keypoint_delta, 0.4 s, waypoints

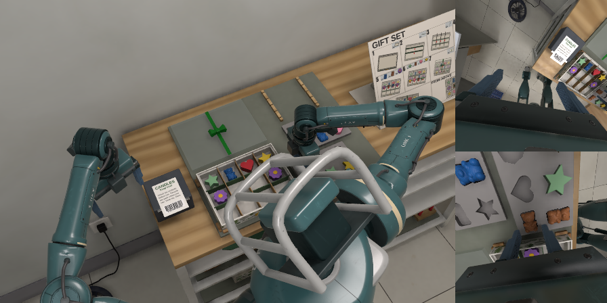R 141 1224 826, 0 100 0, 42 0 -91, 43. L -323 958 569, 0 100 0, 72 0 70, 110. Base. Camera 2147, -6 81 58, 100 7 0

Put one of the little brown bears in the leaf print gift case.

R500524501500500499500500499 L500500500 B500500500
